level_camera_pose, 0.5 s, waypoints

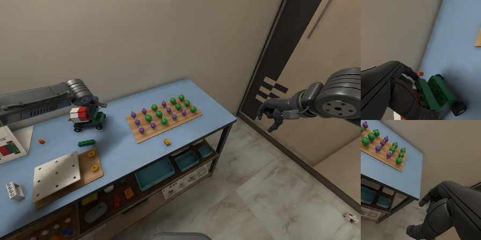R 270 322 298, 1 100 0, -17 1 99, 26, tips 13 13 105, 13 66 105, 5 37 62, -8 33 56, -18 33 50. L -406 440 477, -33 94 -6, 15 -1 -99, 40, tips 13 -4 105, 13 -74 105, 5 -37 52, -8 -35 47, -18 -35 43. Base. Head 0 46. Camera 526, 0 72 70, 100 0 0
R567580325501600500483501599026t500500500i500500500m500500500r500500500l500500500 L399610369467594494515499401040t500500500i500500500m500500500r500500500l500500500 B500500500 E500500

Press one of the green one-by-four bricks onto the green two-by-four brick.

R568580325501600499483501598026i500499500m499500500r500500499l500500499 L397611371467594495515500401024t501479498i501521498
